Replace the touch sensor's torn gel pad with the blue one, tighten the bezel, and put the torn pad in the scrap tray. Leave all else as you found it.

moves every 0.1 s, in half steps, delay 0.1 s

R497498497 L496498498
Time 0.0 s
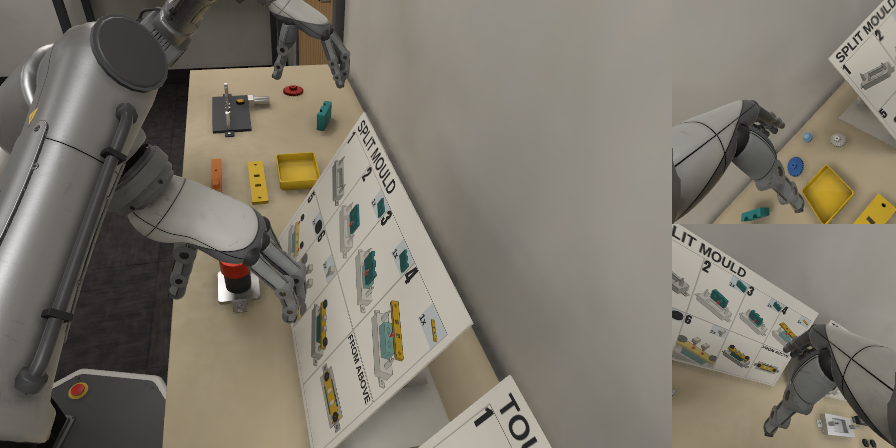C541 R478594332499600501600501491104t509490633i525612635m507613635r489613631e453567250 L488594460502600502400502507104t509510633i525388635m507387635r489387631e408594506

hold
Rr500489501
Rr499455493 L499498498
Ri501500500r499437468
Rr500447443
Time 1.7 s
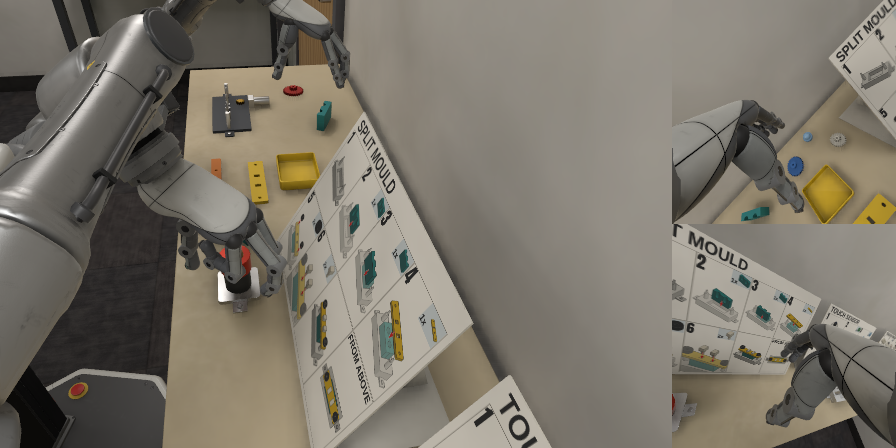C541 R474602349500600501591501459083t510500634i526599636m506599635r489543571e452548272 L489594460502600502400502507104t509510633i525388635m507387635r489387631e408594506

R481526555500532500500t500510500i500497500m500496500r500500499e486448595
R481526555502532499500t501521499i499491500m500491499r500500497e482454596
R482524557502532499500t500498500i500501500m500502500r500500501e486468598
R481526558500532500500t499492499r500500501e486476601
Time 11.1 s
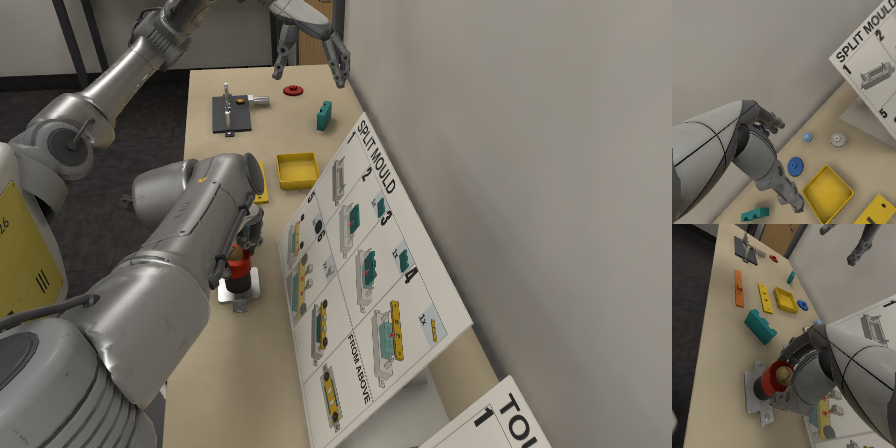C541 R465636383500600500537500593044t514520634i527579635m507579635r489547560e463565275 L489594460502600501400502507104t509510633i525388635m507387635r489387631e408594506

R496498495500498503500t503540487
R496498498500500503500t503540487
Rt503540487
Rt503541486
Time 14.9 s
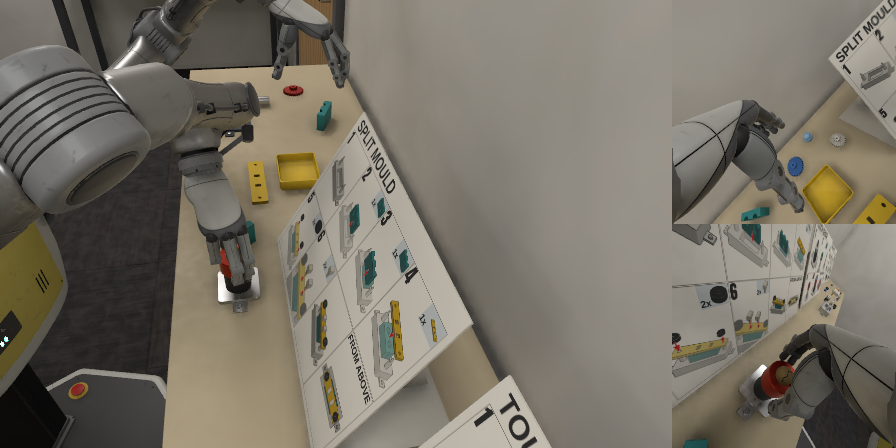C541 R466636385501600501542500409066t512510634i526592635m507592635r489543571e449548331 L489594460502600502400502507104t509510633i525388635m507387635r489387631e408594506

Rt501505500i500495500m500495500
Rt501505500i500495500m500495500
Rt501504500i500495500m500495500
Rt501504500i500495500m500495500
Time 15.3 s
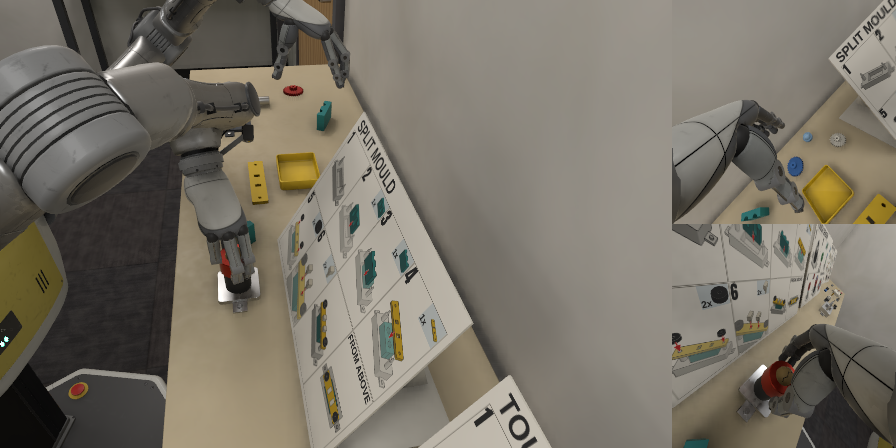C541 R466636385501600501542500409054t513516634i526586635m507586635r489543571e449548331 L489594460502600502400502507104t509510633i525388635m507387635r489387631e408594506

Rt501504500i500495500m500495500
Ri500495500m500495500
Rt500499500i500495500m500495500
Rt500501500i499500500m499500500
Rt501509499i499497499m500497499r500500499
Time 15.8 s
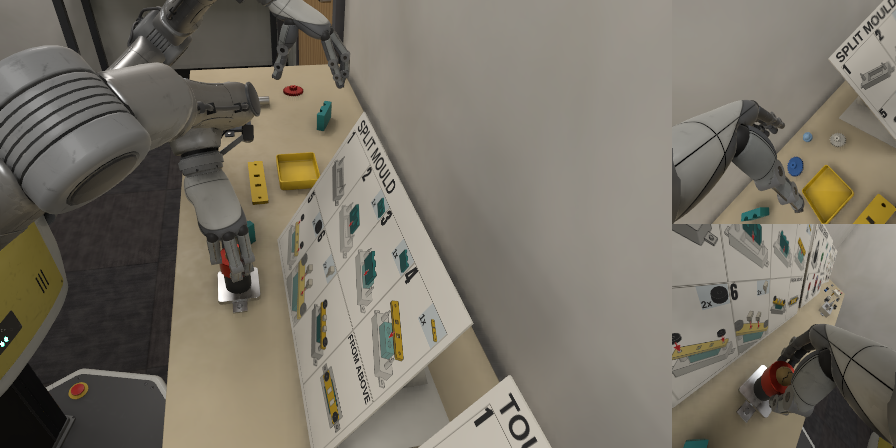C541 R466636385501600501542500409048t513516634i526581636m507581635r489543571e449548331 L489594460502600502400502507104t509510633i525388635m507387635r489387631e408594506

Rt501518497i499493499m500494498r500500497
Rt502523496i499490498m500490497
R499498498502492499500t501521496r500500497e496494501
R500498497502476499500t501522496i499488498m500489497r500500497
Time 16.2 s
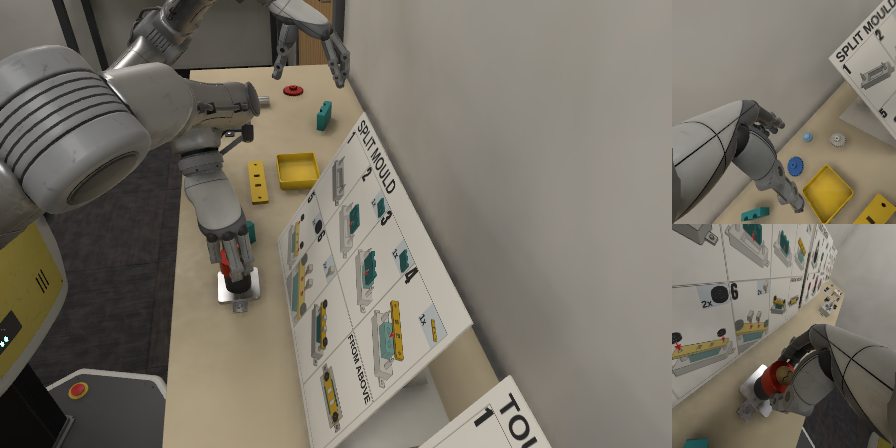C541 R466636385501600501544500410045t513519634i525581635m507580635r489543568e448547331 L489594460502600502400502507104t509510633i525388635m507387635r489387631e408594506

R500498497500456500500t501522496r500500497
R499498498500436500500t501522496r500500497
R499498498500424500500t501522495r500501497
R499498498500420500500t501522495i499489498r500501497
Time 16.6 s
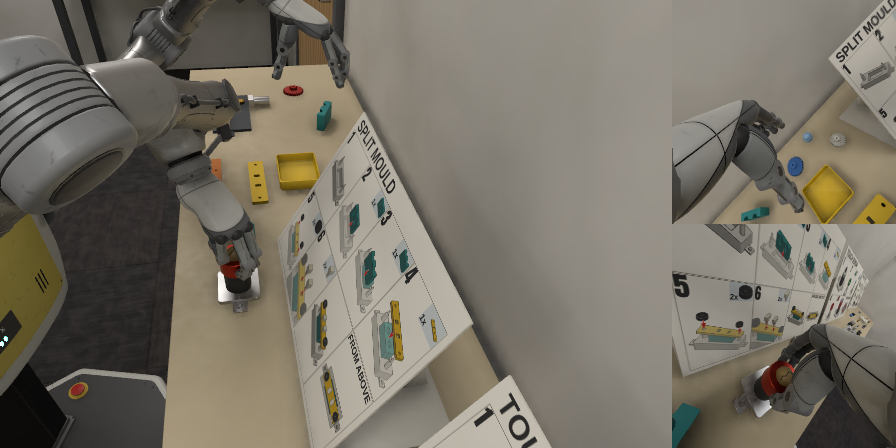C541 R465636385500600501578501437045t513519634i526580635m507580635r489544564e448544324 L489594460502600501400502507104t509510633i525388635m507387635r489387631e408594506

R499498498500420500500t501522495r500501497e505486444
R497496497502422499500t501522496m500491498r500501498
R496496498502422499500t501522496
R499498498500422500500t501522495r500502499
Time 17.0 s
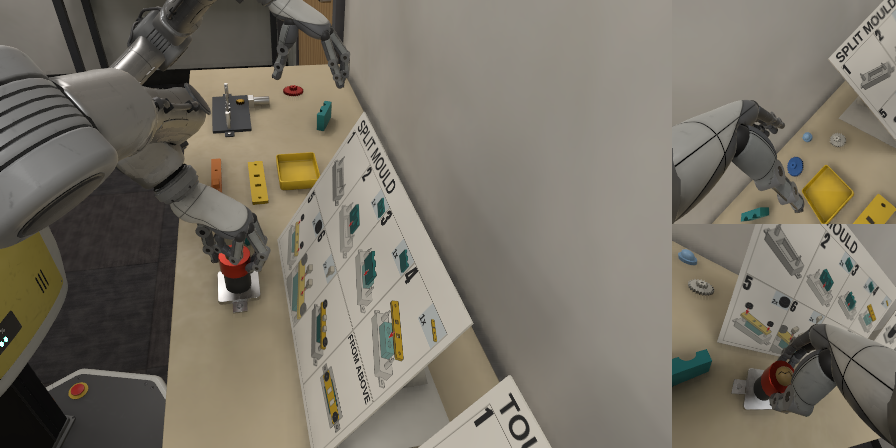C541 R465636384500600501600500491045t513519634i526580635m507580635r489545561e450542311 L489594460502600501400502507104t509510633i525388635m507387635r489387631e408594506

R499498498501422502500t501522496m499490497
R496496498501422502500t501522496e523526415
R496496498501422502500t501522496
R496498498501422502500t501521496
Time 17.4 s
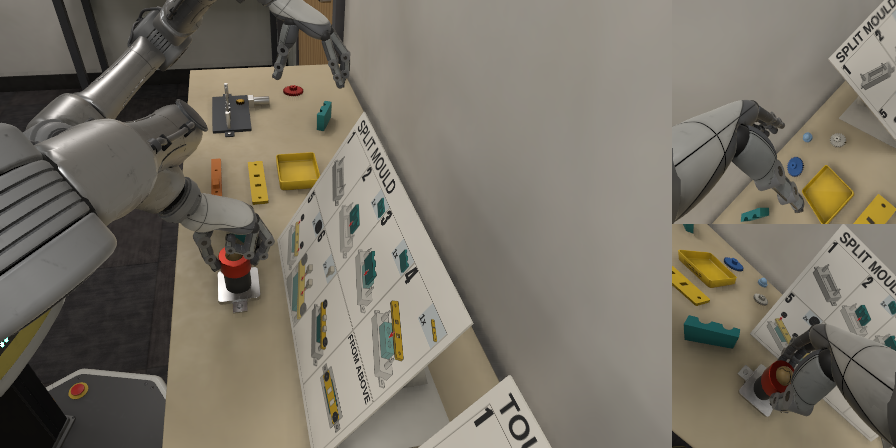C541 R464636384499600500588501548045t514520634i526581635m506580635r489547560e455547293 L489594460502600501400502507104t509510633i525388635m507387635r489387631e408594506

R497498497501420502500t501521495
R497496497501420502500t501521496
R497496497501430502500t500521496e529570441
R497496497503446503500t500521496
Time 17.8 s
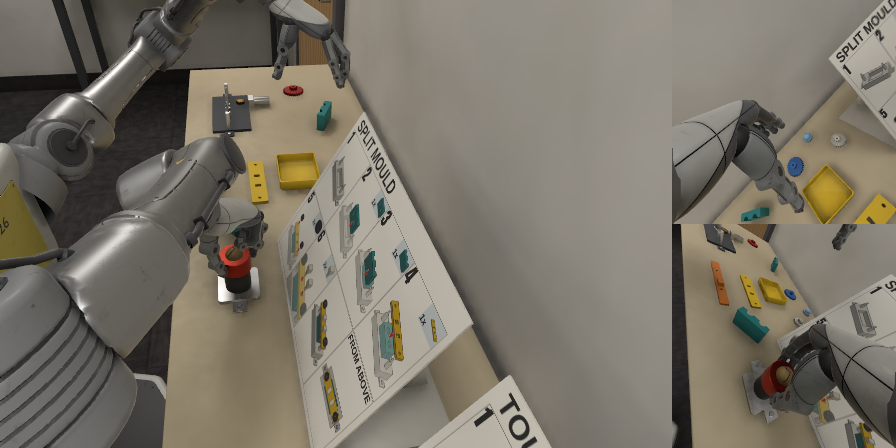C541 R465636383500600499548501588045t514520634i526581635m506581635r489547560e461560278 L489594460502600501400502507104t509510633i525388635m507387635r489387631e408594506

R496496498503466503500t500521496
Rt500520496
Rt500520496
Rt500520496
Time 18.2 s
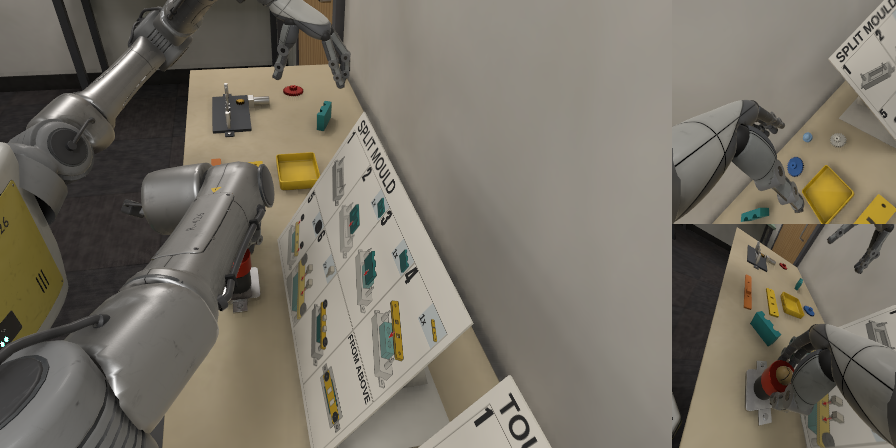C541 R465636382499600500534500594045t514520634i526581635m506581635r489547560e463566275 L489594460502600502400502507104t509510633i525388635m507387635r489387631e408594506

Rt500521496
Rt500510498i499494499m500494499
Rt500499500i500499500m500499500
Ri500501500m500501500
hold
Rt500499500i500501500m500501500
R499498498500500500500i500501500
Rt499495500i500505500m500504500
Rt499493500i500508500m500508499r500498505
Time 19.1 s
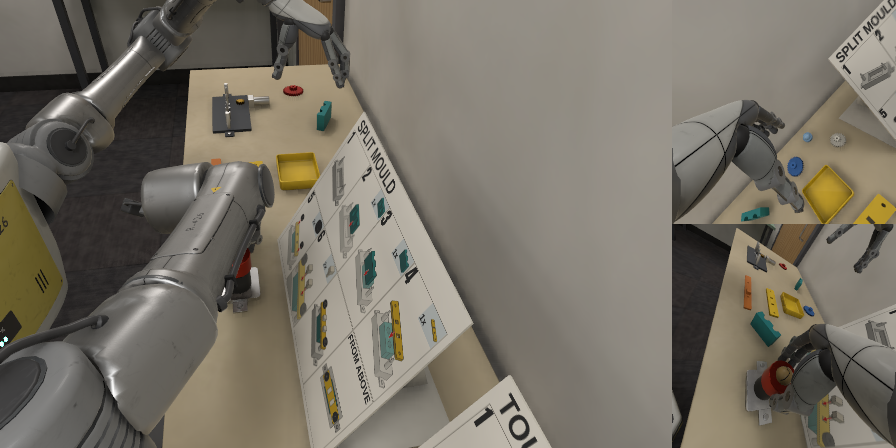C541 R465635382499600500534500594052t513517634i526585636m506584636r489547560e463566275 L489594460502600502400502507104t509510633i525388635m507387635r489387631e408594506

Rt499493500m501508500r500497507
Rr500497507
Rr500499506
hold
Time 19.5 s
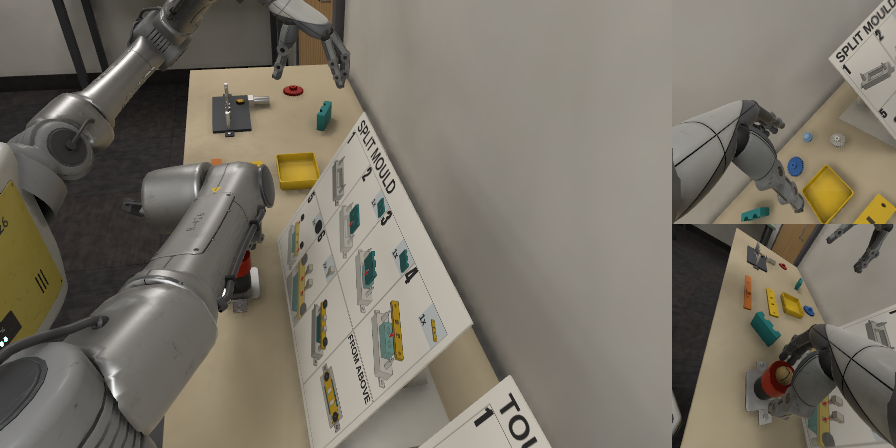C541 R465635382499600500534500594065t512510634i526592636m507592636r489543569e463566275 L489594460502600502400502507104t509510633i525388635m507387635r489387631e408594506

R496498498500510500500
R497500497500528500500r500500501
R496500498500550500500
R497498500499572498500
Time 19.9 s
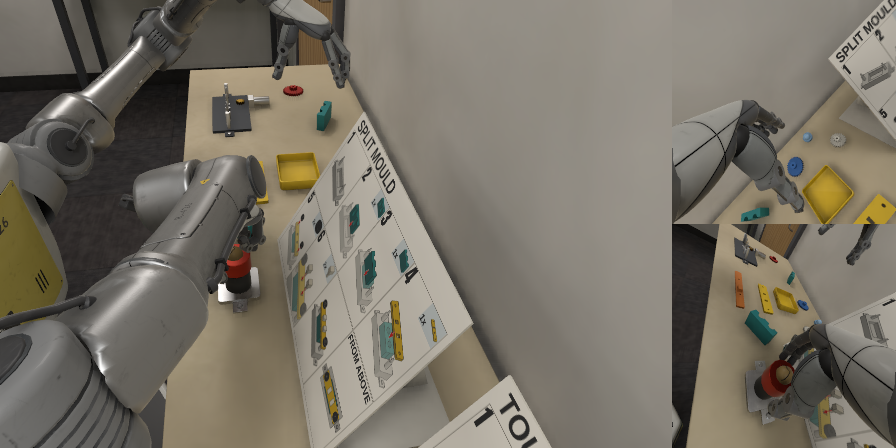C541 R464636382498600500552501585066t512510634i526592636m507592636r489544571e461559278 L489594460502600502400502507104t509510633i525388635m507387635r489387631e408594506

R497496500499586498500e462416585
R498496501499592498500
R499498498499592498500
R499498498499592498500
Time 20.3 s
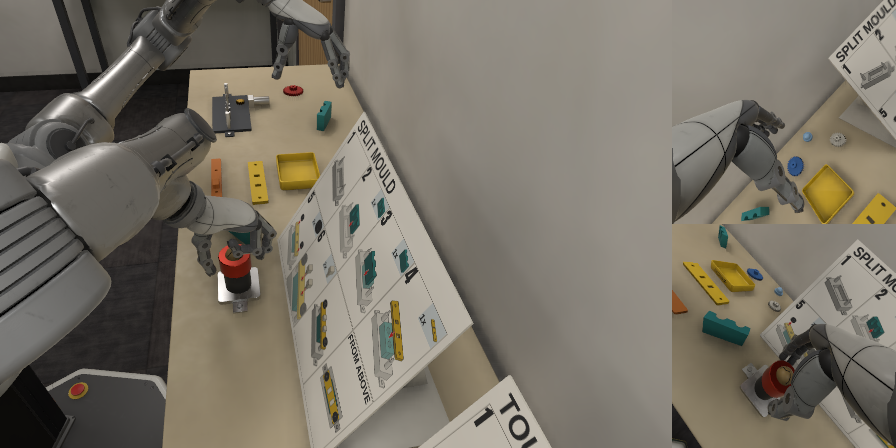C541 R464636384498600501593501536066t512510634i526592636m507592636r489544571e454545296 L488594460502600502400502507104t509510633i525388635m507387635r489387631e408594506

R497500497499592498500e471472605
R496500498497590497500
R497498500496590498500
R497498500497592500500
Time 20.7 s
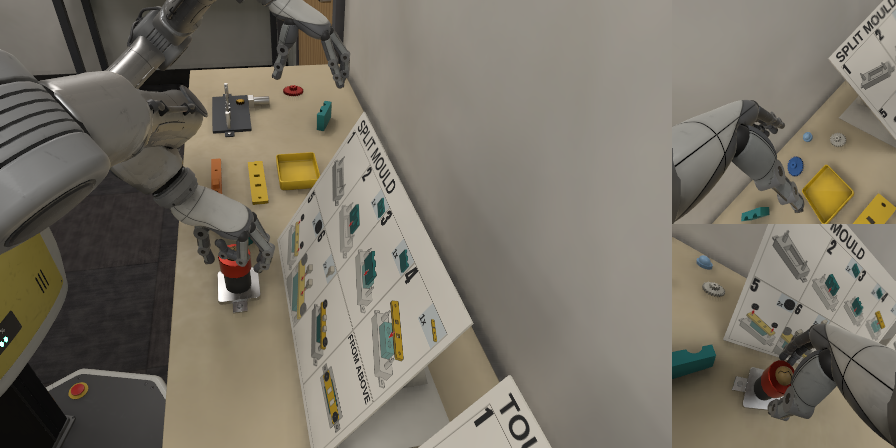C541 R465636385500600502595501470066t512510634i526592636m507592636r489544571e448541316 L488594460502600502400502507104t509510633i525388635m507387635r489387631e408594506

R499500498498592501500
R497500497500590500500e496522566
R496500498499580498500
R497498500497562500500
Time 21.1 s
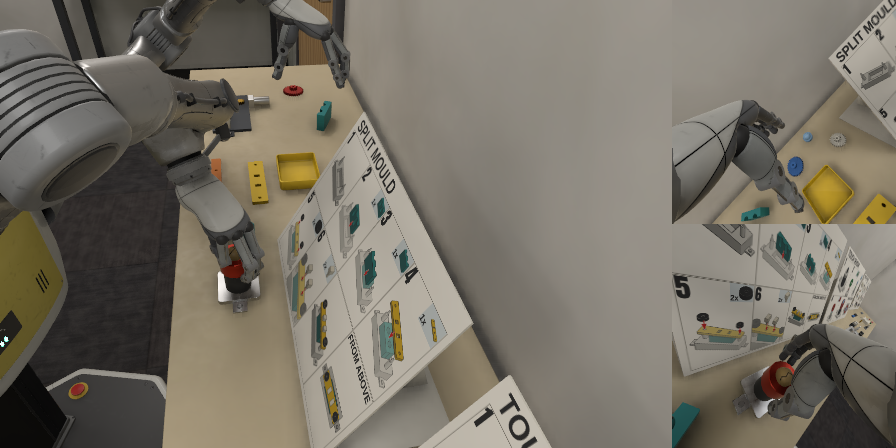C541 R466636385501600502558501418066t512510634i526592636m507592636r489544571e447544329 L489594460502600502400502507104t509510633i525388635m507387635r489387631e408594506

R497500500498540501500e515528518
R499500498
R499500498500504500500
R497498497500500500500
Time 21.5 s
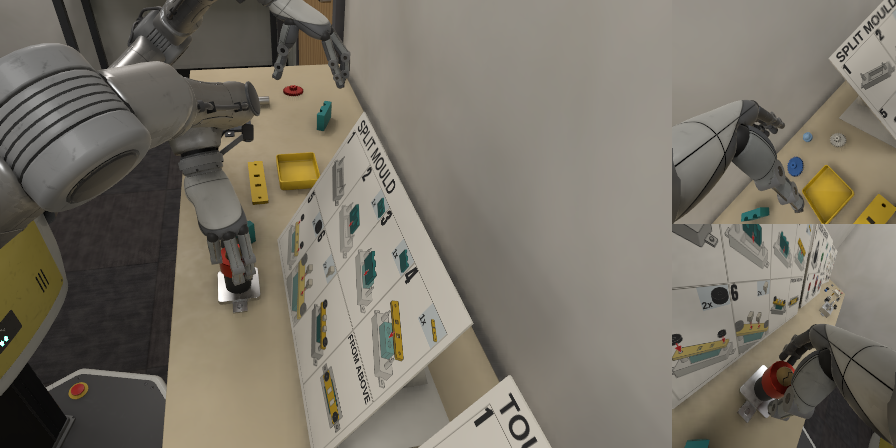C541 R466636385501600501542500409066t512510634i526592636m507592636r489544571e448547331 L489594460502600502400502507104t509510633i525388635m507387635r489387631e408594506

hold
Rt501503500i500497500m500496500
Rt501505500i500495500m500495500
Rm500495500
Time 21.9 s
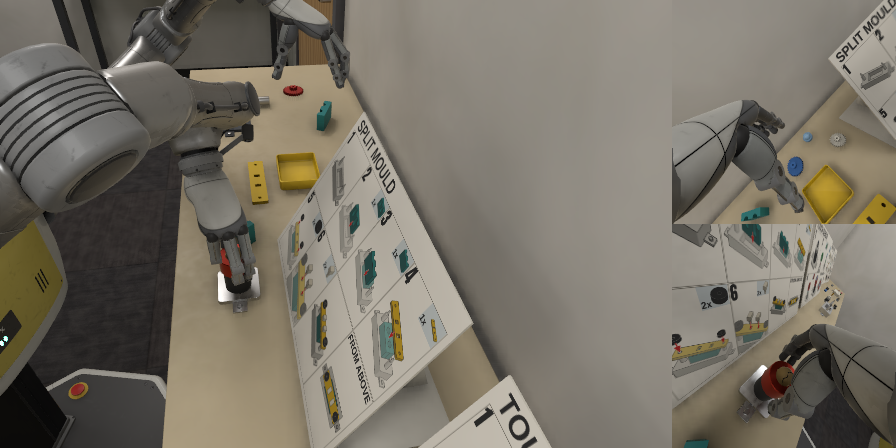C541 R466636385501600501542500409061t512512634i526589636m507589636r489544571e449547331 L489594460502600502400502507104t509510633i525388635m507387635r489387631e408594506

Rt501504500i500495500m500494500
Rt501504500i500495500m500494500
Rt501504500i500495500m500494500
Rt501504500i500495500m500494500
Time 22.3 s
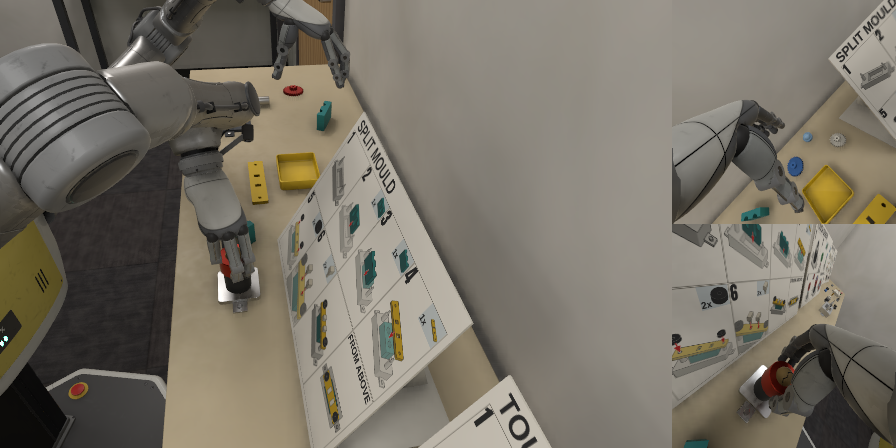C541 R466636385501600501542500409050t513517634i526583636m507582636r489544571e449547331 L489594460502600502400502507104t509510633i525388635m507387635r489387631e408594506

Rt500499500i500494500m500494500
R499498498500492500500i500494500m500499499
R497498500500476500500t501508499i499497499m500496498
R497498500500456500500t502518497i499495498m500493497r500500497
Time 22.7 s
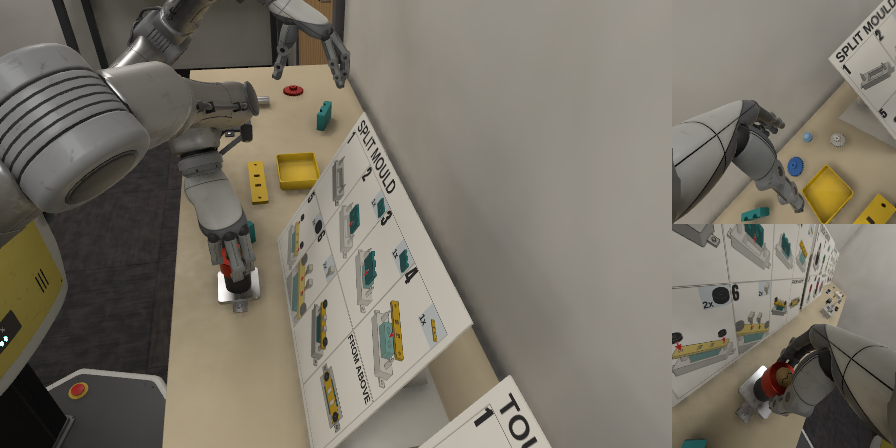C541 R466636385501600500549500413048t513516634i526579636m507580635r489544571e448547330 L489594460502600502400502507104t509510633i525388635m507387635r489387631e408594506

R497498500500436500500t502525496i498491498m500489497
R497496500502424499500t502522496i499490498r500500497
R497496497503420500500t502522496i499489498m499488497r500500497
R497496497500420500500t501521496i499488498r500500497
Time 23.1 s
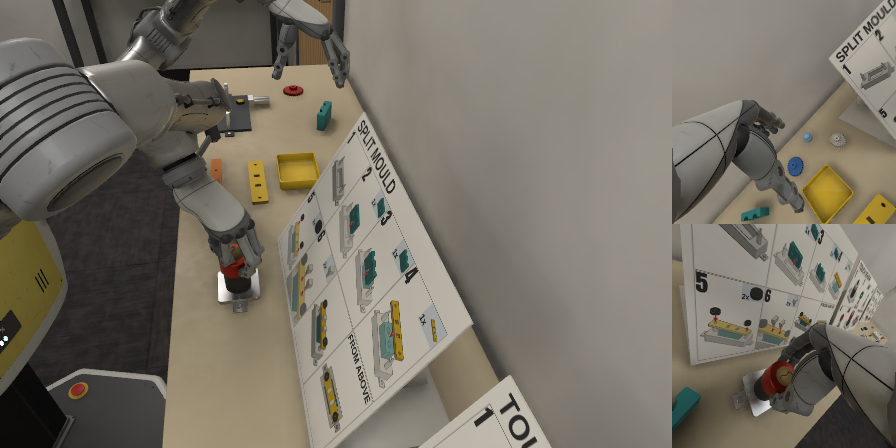C541 R465636385500600501586501449045t513519634i526580635m507580635r489544567e449543321 L489594460502600501400502507104t509510633i525388635m507387635r489387631e408594506

R499496498500422500500t501521496r500500497e508494438
R496496498500422500500t501522496r500501497
R496496498501422502500t501522496r500501497
R497496497501422502500t501522496r500501497
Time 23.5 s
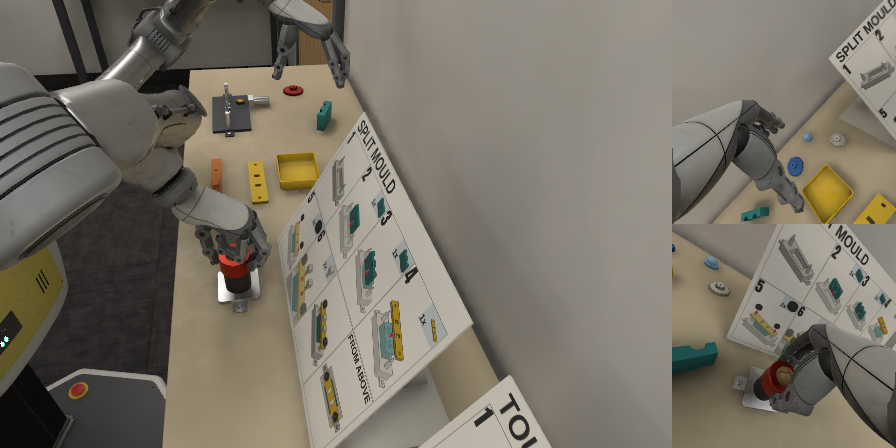C541 R464636384499600500600501505045t513519634i526580635m506580636r489544563e452543306 L489594460502600501400502507104t509510633i525388635m507387635r489387631e408594506

R497496497503420500500t501521496r500501498e522526414
R496496498503420500500t501521496r500501498
R496496498501422502500t501521496r500501499
R497496497501422502500t501521496r500501499
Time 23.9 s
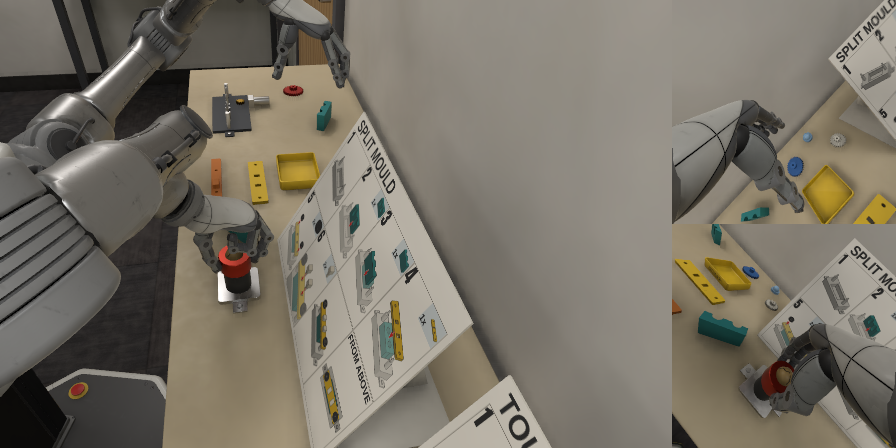C541 R464636383499600500580501560045t513519634i526580635m506580636r489546561e457550289 L489594460502600501400502507104t509510633i525388635m507387635r489387631e408594506

R497496497501422502500t500521496
R497494497501430502500t500521496
R497496497503444503500t500521495m501487496
R497496497503464503500t500521495
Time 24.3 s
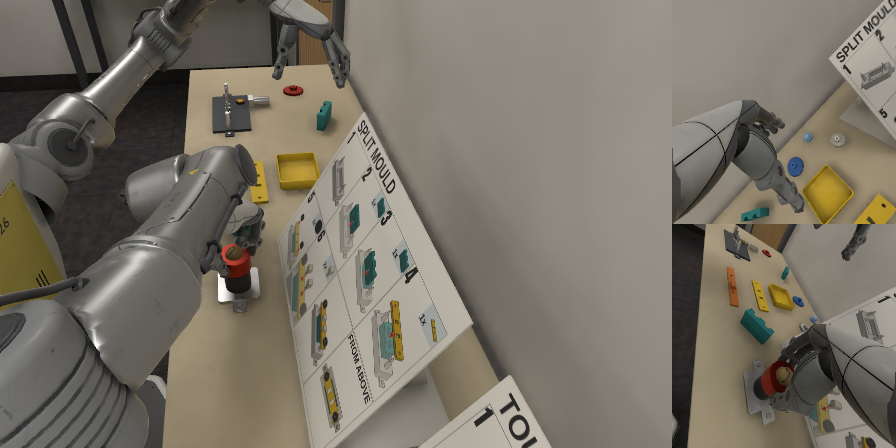C541 R465636383500600500540500591045t513519634i526581636m506580636r489546560e463564276 L489594460502600501400502507104t509510633i525388635m507387635r489387631e408594506

Rt500521495
Rt500521496
Rt500521496
Rt500521496
R497498497500500500500t500521495
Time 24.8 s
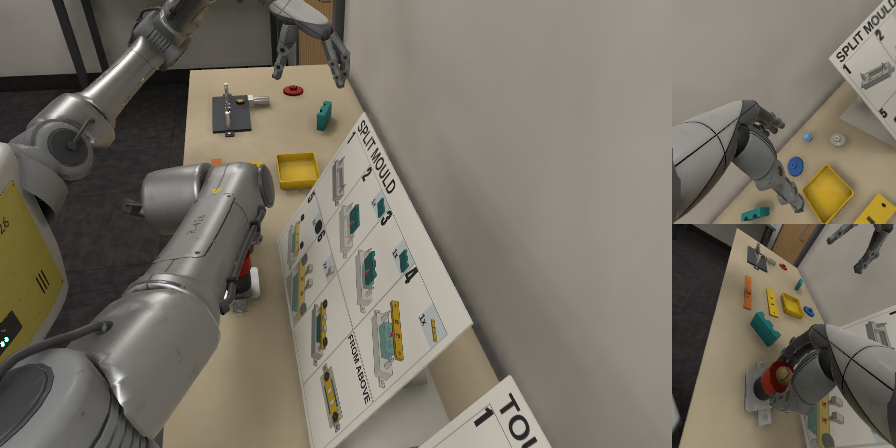C541 R465636382499600500534500594045t513519634i526581636m507580636r489546560e464567275 L489594460502600502400502507104t509510633i525388635m507387635r489387631e408594506

Rt500521495
Rt500521496
Rt500521496
Rt500513498i499492499m500492498
Rt500502500i500499500m500499500
Rt500499500i500501500m500501500
hold
Rt500499500i500501500m500500499
Rm500500499
Rt499496500i500503500m500503500
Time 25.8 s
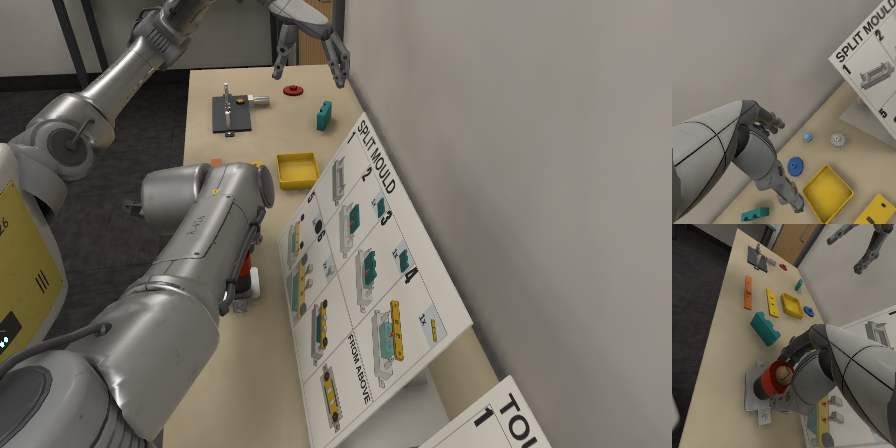C541 R465636382499600500534500594050t513517634i527583636m507583636r489546560e464567275 L489594460502600502400502507104t509510633i525388635m507387635r489387631e408594506

Rt499494500i499507500m500509500r500498504
Rt499493500i499509500m500511500r500497507
Ri499506500m500506500r500498508
Rr500499506
Rr500500504
